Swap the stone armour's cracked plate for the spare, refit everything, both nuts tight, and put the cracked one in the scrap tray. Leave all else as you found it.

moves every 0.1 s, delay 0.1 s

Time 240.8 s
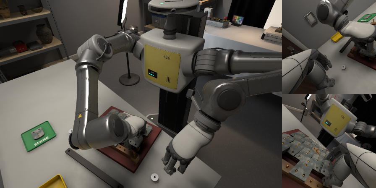C540 R485628346505600506554493584061t512513634i526590636m507590636r489543570e452562399 L522614313500600501578499562035t514475634i525424635m507423635r489457571e629554347

R459496505
R458504504500499500500
R470506504
R486503503
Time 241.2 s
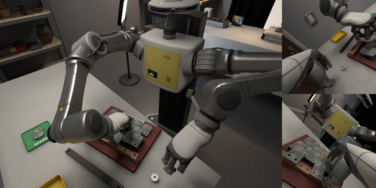C540 R469627347505600505553492584063t512511634i526591636m507591636r489543571e445564401 L522614313501600501578499562035t514475634i525424635m507423635r489457571e629554347

hold
hold
R500499502
hold
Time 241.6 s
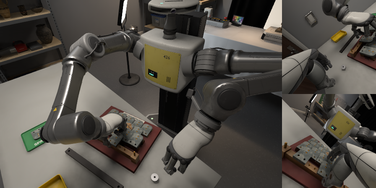C540 R468627347505600506553493585063t512511634i526591636m507591636r489543571e444564401 L522614313500600501578499562035t514475634i525424635m507423635r489457571e629554347

hold
hold
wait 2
R500502502
R500504503500500501500m500499500
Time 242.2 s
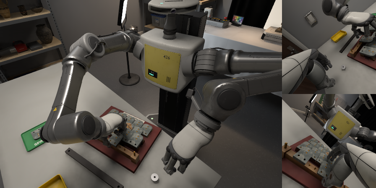C540 R468628347505600506553493585063t512511634i526591636m507591636r489543571e444564401 L522614313500600501578499562035t514475634i525424635m507423635r489457571e629554347

R501506503i500499500
R501505503
R500504503
R499503503
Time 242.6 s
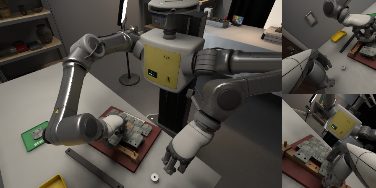C540 R468630347504600506553493585063t512511634i526590636m507590636r489543571e444564401 L522614313500600501578499562035t514475634i525424635m507423635r489457571e629554347

R500503503
R500502502
R500501502
hold
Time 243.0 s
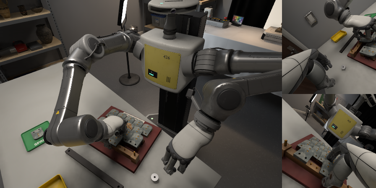C540 R468631348504600506553493585063t512511634i526590636m507590635r489543571e444565401 L522614313500600501578499562035t514475634i525424635m507423635r489457571e629554347

Rm499500500
hold
Rt500501500i500498500m500498500
Rt501504500i500495500m500495500
hold
Rt501504500i500496500m500495500
Rt500501500i499499500m500499500
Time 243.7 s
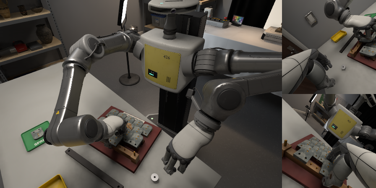C540 R468631348504600506553493585056t513514634i526585636m507587635r489543571e444565401 L522614313500600501578499562035t514475634i525424635m507423635r489457571e629554347

Rt500504500i499499500m500499500r500500498
Rr500500497
Rt500505500i500498500m500498500r500500497
Rm500497500r500500497
Ri500497500r500501498
Rr500501498
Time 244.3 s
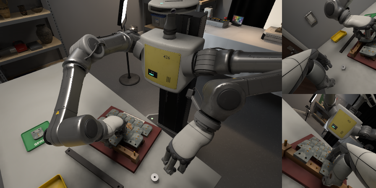C540 R468631348504600506553493585054t513515634i525584636m507586635r489544566e444565401 L522614313500600501578499562035t514475634i525424635m507423635r489457571e629554347

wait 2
R500498502
R500495502499500500500
R500494502
R500493502
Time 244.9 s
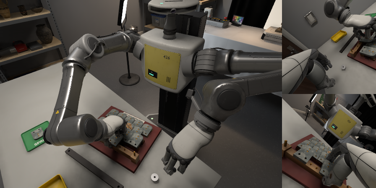C540 R468630347504600505553493585053t513515635i525584636m507585635r489544566e443564401 L522614313500600501578499562035t514475634i525424635m507423635r489457571e629554347

R500492502t500506499i500497499m500498499
R500492502
R501494502i500498500m500498500
Rt500498500i500503501m500501501r500499506
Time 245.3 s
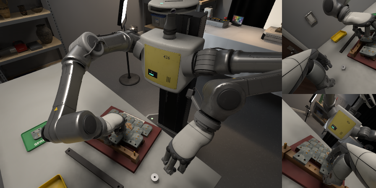C540 R468628348504600505553493585046t514520634i525581635m507583635r489544566e444563402 L522614313500600501578499562035t514475634i525424635m507423635r489457571e629554347

R500499502
Ri500502500
Rt500499500
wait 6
R501499502498499502500t500497500i500503500m500503500
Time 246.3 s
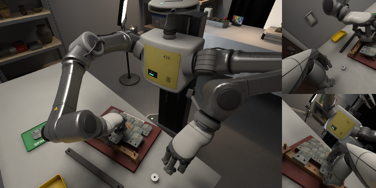C540 R468628348504600505553493585050t513518634i525584636m507584635r489543572e444563402 L522614313500600501578499562035t514475634i525424635m507423635r489457571e629554347

R503498503495499503500t500498500i500502500m500502500
R504498504494499503500t499496500i500505500m500505500
R503498504495499503500t499495500i500505500m500505500
R501499503497500502500
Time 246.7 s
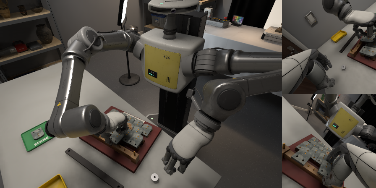C540 R469627348500600499552501586059t513513634i525589636m507589635r489543572e443557404 L522614314500600501578499562035t514475634i525424635m507423635r489457571e629554347

hold
Ri500501500
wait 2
R500500502
R500502502
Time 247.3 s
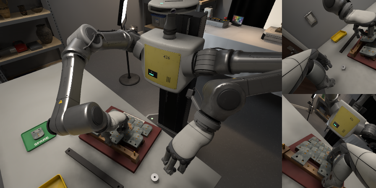C540 R469627348499600498552503585064t512511634i525591636m507591635r489543572e443557404 L522614313500600501578499562035t514475634i525424635m507423635r489457571e629554347

R500504502e503502497
R500504502
R500503501
R500503501
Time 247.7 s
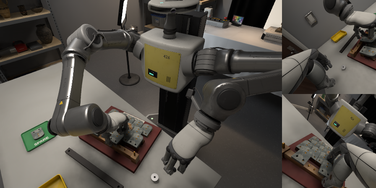C540 R469629348499600498552502585064t512511634i525591636m507591635r489543572e443557404 L522614313500600501578499562035t514475634i525424635m507423635r489457571e629554347

R500503502
R500502502
hold
R500500502
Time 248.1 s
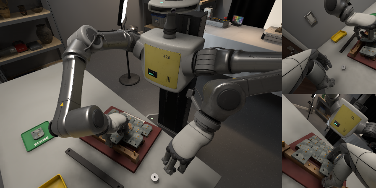C540 R469630348499600498552502585064t512511634i525591636m507591635r489543572e443557404 L522614313500600501578499562035t514475634i525424635m507423635r489457571e629554347

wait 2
Rt500502500i500499500m500498500
Rt501505500i500495500m500495500
Rt501505500
Rt501505500i500495500m500495500
Rt500503500i500499500m500499500r500500499
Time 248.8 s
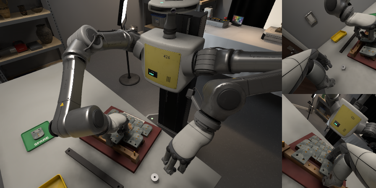C540 R469630348499600498552502585055t513515634i525586636m507586635r489543572e443557404 L522614313500600501578499562035t514475634i525424635m507423635r489457571e629554347

Rt500504500i500499500m500498500r500500497
Rt500504500i500498500
Rt500504500r500500497
Rt500504500i500497500m500497500r500500497
hold
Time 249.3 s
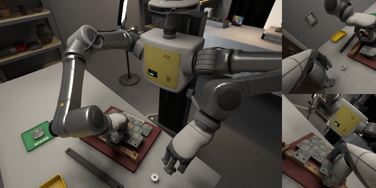C540 R469630348499600498552502585054t513516634i526586636m507586635r489543568e443557404 L522614313500600501578499562035t514475634i525424635m507423635r489457571e629554347

Rr500501498
hold
R500500501
R500501501
hold
R499502501
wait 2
R500500501
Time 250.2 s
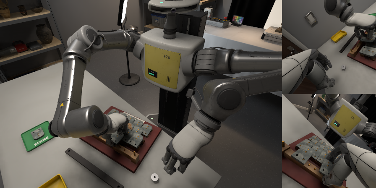C540 R469630348499600498552502585053t513516634i526586636m507586635r489544566e443558404 L522614313500600501578499562035t514475634i525424635m507423635r489457571e629554347

R499498501
R499496501
R500495501
R500494502
R500495502
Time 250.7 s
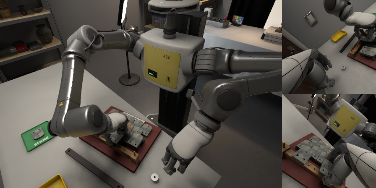C540 R469629348499600498552502585053t513516634i526585636m507585636r489544566e443557404 L522614313500600501578499562035t514475634i525424635m507423635r489457571e629554347

R500495502
R500495501
R500494501
R500495502
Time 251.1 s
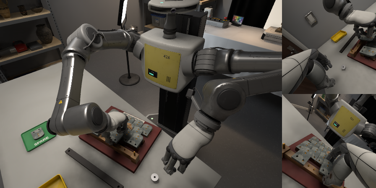C540 R469627348499600498552503585053t513516634i526585636m507585636r489544566e443556404 L522614313500600501578499562035t514475634i525424635m507423635r489457571e629554347

hold
R500498502
hold
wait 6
R509498500501500499500
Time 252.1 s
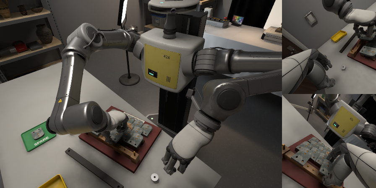C540 R469627348499600498552502585053t513516634i526585636m507585636r489544566e443556404 L522614313500600501578499562035t514475634i525424635m507423635r489457571e629554347

R518497498502500498500
R524498497503501498500
R525499497503501498500
R525499498504501498500
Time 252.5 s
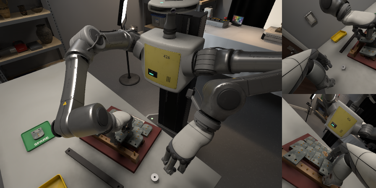C540 R476626347501600501553498585053t513516634i526585636m507585636r489544566e448559401 L522614313500600501578499562035t514475634i525424635m507423635r489457571e629554347

R524499497503500498500
R521502498503500497500
R518505499503501497500
R511505500
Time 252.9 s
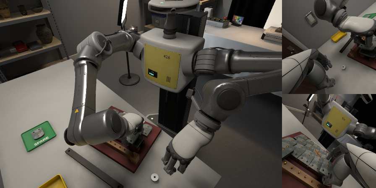C540 R486627345505600506553492585053t513516634i526585636m507585636r489544566e454564397 L522614313500600501578499562035t514475634i525424635m507423635r489457571e629554347

R504503501
R500502502
R499502502
R499502502
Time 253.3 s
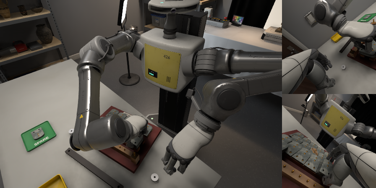C540 R488628345506600507553491584053t513516634i526585636m507585636r489544566e454565397 L522614313500600501578499562035t514475634i525424635m507423635r489457571e629554347

R500503501
hold
R500500502
hold
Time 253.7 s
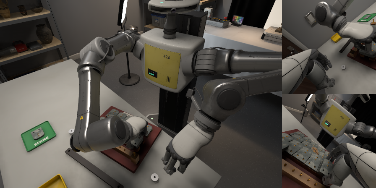C540 R488630345506600507553491584053t513516634i526585636m507585636r489544566e455566397 L522614313500600501578499562035t514475634i525424635m507423635r489457571e629554347

hold
Ri500498500m500499500
Rt500501500i500499500
Rt500499500i500501500m500501500
hold
Rt500499500i500501500m500501500
Rt500499500i500502500m500502500
Rt500498500i500503500m500503500
hold
Rm500501500r500499503
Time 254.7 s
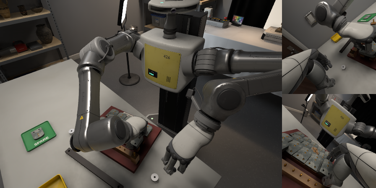C540 R488630345506600507553491584059t512513634i526589636m507589636r489544566e454566397 L522614313500600501578499562035t514475634i525424635m507423635r489457571e629554347

Rr500499504
Rr500499504
Rr500500503
hold
R499498502
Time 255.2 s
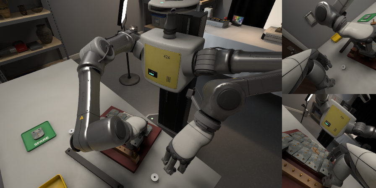C540 R488630345506600507553491584060t512513634i526589636m507589636r489543571e454566397 L522614313500600501578499562035t514475634i525424635m507423635r489457571e629554347

R497489504
R493481508500500501500
R482483516499500501500e487479511
R471490524499500501500e476476518
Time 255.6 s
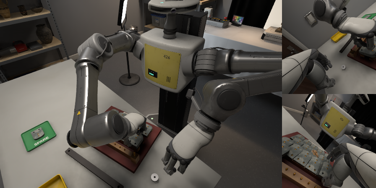C540 R485625348505600507553492584060t512513634i526589636m507589636r489544571e451560400 L522614313500600501578499562035t514475634i525424635m507423635r489457571e629554347

R464496528499500501500e469479521
R464499527499499501500e469485520
R472508521499499501500e477494514
R482515513e486503506
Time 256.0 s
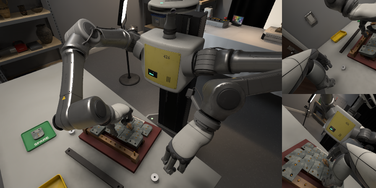C540 R471625357503600504553495585060t512513634i526589636m507589636r489544571e439552408 L522614314500600501578499562035t514475634i525424635m507423635r489457571e629554347

R492513506500500500500
hold
hold
hold
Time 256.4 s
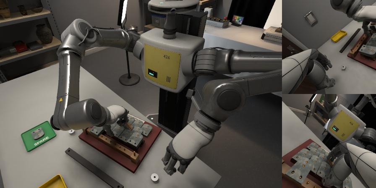C540 R469628359503600504553495585060t512513634i526589636m507589636r489544571e437553409 L522614313500600501578499562035t514475634i525424635m507423635r489457571e629554347

hold
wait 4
R500502501499500500500
R500506501
R499508500
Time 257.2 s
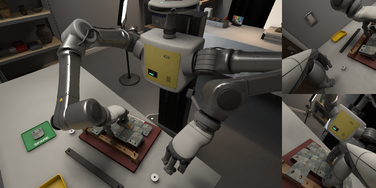C540 R469630358503600504553495585060t512513634i526589636m507589636r489544571e437554409 L522614313500600501578499562035t514475634i525424635m507423635r489457571e629554347

R499507500
R499505501
R500503502
R500502502
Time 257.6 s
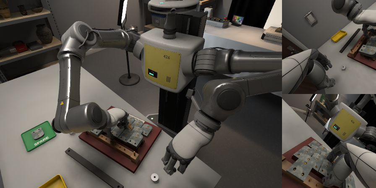C540 R468632358503600504553495585060t512513634i526589636m507589636r489544571e437555408 L522614313500600501578499562035t514475634i525424635m507423635r489457571e629554347

R500502502
hold
R500500501
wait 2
Rt500499500
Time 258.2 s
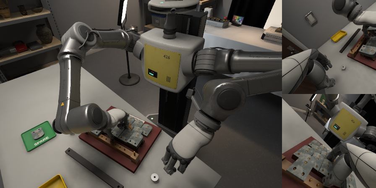C540 R468633358503600504553495585060t512513634i526589636m506590635r489544571e437556408 L522614313500600501578499562035t514475634i525424635m507423635r489457571e629554347

Rm500501500
hold
R500500501
hold
Rt500498500m499500500
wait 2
Rt500503500i500497500m500497500
Rt501504500i500495500m500495500
hold
Ri500499500m500499500
Rt500504500i500499500m500499500r500500498
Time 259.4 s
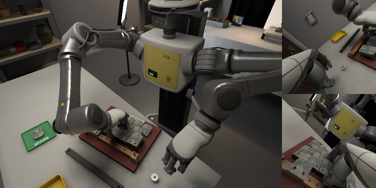C540 R468633358503600504553495585055t513516634i526586636m506587635r489544571e437556408 L522614313500600501578499562035t514475634i525424635m507423635r489457571e629554347

Rt500505500i499498500m500498500r500500497
Ri499497500r500500497
Rt500504499r500500497
Rt500504499i500496499r500501498
Rt500504499r500501498
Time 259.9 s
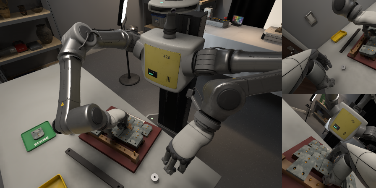C540 R468633358503600504553495585053t513517634i525586636m506587635r489544567e437556408 L522614313500600501578499562035t514475634i525424635m507423635r489457571e629554347

Rt500504500
hold
R500501502
R500502502
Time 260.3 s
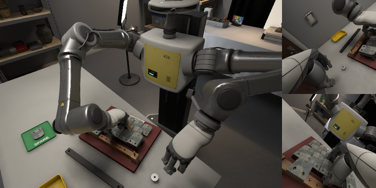C540 R469633358503600504553495585053t513516634i526585635m506586635r489545566e436556408 L522614313500600501578499562035t514475634i525424635m507423635r489457571e629554347

R500503502
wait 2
R500501501
R499499501
R500497502
R500496502
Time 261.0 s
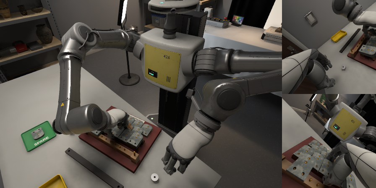C540 R468633358503600504553495585053t513516634i526585635m506586635r489545566e436556408 L522614313500600501578499562035t514475634i525424635m507423635r489457571e629554347

R500494502
R500494502
R500494501
R500495501
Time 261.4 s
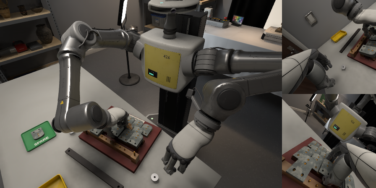C540 R468631358503600504553495585053t513516634i526585635m506586635r489545566e436555408 L522614313500600501578499562035t514475634i525424635m507423635r489457571e629554347

R500495501t500505499i500498500
R500496502
R500497502
hold
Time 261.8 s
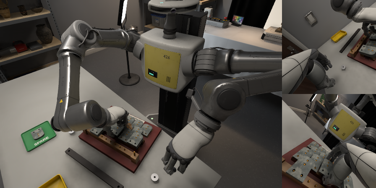C540 R468630358503600504553495585053t513517634i526586635m506586636r489545566e437554408 L522614313500600501578499562035t514475634i525424635m507423635r489457571e629554347

hold
R500499501
Rt499504500
Rt499504500
Rt499504500
Rt499505499
R500498502t499505499
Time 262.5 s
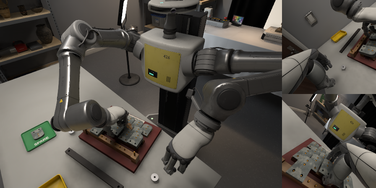C540 R468630358503600504553495585053t513516634i526586635m506586636r489545566e437554408 L522614313500600501578499562035t514475634i525424635m507423635r489457571e629554347

R500494502t499505499
R500488501500500501500t499504500
R496486501t499504500
R492486502t499504500
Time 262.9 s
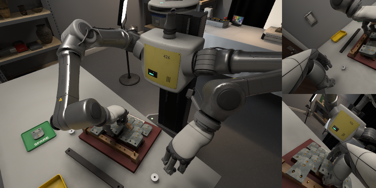C540 R468627358502600504553495585053t513516634i526586635m506586636r489545566e437552409 L522614313500600501578499562035t514475634i525424635m507423635r489457571e629554347

R485490502t499505499
R480493501t499505499
R476497501t499504499
R476498501500501500500t499504500
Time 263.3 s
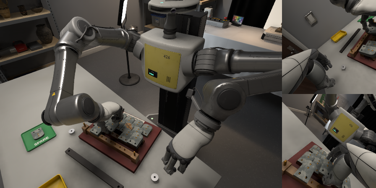C540 R462623358503600504553495585053t513517634i526586635m506586636r489545566e434552411 L522614313500600501578499562035t514475634i525424635m507423635r489457571e629554347

R477499502501501500500t499504500e495506500
R477500502t499505500e496506500
R480503502t499505500e496509499
R484506502500500500500t499505499e496510499
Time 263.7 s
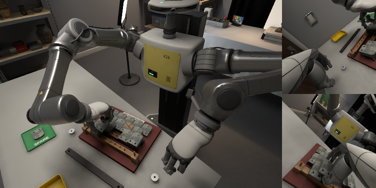C540 R452623358503600505554494584053t513517634i526586635m506586636r489545566e431554412 L522614313500600501578499562035t514475634i525424635m507423635r489457571e629554347

R491506502t499504499m501498499
R497503501t499504499
R500502501t499504500
R499502502t499505500
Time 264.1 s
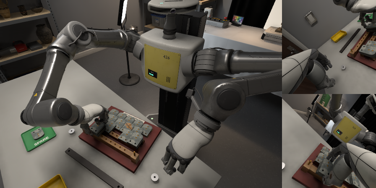C540 R449626358503600505554494584053t513516634i526585635m507586635r489545566e431556411 L522614313500600501578499562035t514475634i525424635m507423635r489457571e629554347

R499502502t499505500
R499502502t499505500
Rt499505500
Rt500505499
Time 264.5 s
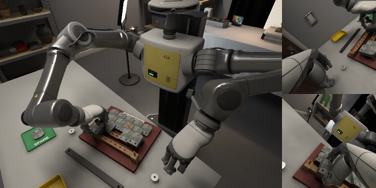C540 R448627358503600505554494584053t513516634i526585635m507586635r489545566e430556411 L522614313500600501578499562035t514475634i525424635m507423635r489457571e629554347

Rt500505499
Rt500504499
R500500502t500503500
Rt500501500i500499500m500499500
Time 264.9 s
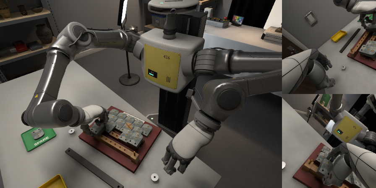C540 R449627358503600505554494584053t513516634i526585635m507586635r489545566e430556411 L522614313500600501578499562035t514475634i525424635m507423635r489457571e629554347

Rt500500501i500501500m500501500
Rt500499500
Ri500501500m500501500
Rt500499500i500502500m500502500
Rt500498500i500503500m500503500
Rm500502500
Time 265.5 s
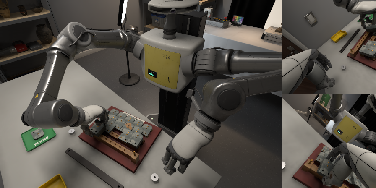C540 R449627358503600505554494584058t513514634i526588635m507588635r489545566e430556411 L522614313500600501578499562035t514475634i525424635m507423635r489457571e629554347

Rt500498500r500499503
Rr500499504
Rr500499504
Rr500500503
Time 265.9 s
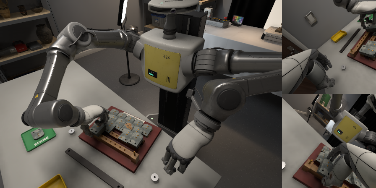C540 R449627358503600505554494584060t512513634i526589635m507589635r489543569e430556411 L522614313500600501578499562035t514475634i525424635m507423635r489457571e629554347

Ri499500500
R501498502
R504490501500501499500
R509482500
R522483497
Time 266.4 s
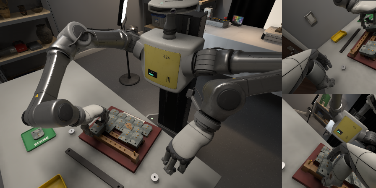C540 R450625358504600505554494584061t512512634i525589635m507589635r489544571e431555412 L522614313500600501578499562035t514475634i525424635m507423635r489457571e629554347

R536491495
R543497493499499500500
R544499493e523500487
R542502494e523501487
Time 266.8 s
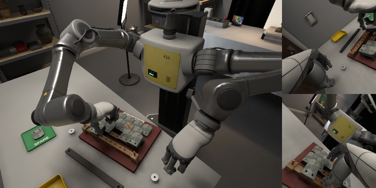C540 R464622355504600504554494584061t512512634i525589635m507589635r489544571e439553408 L522614313500600501578499562035t514475634i525424635m507423635r489457571e629554347

R539506495
R527513497
R513519499499499500500
R502515501
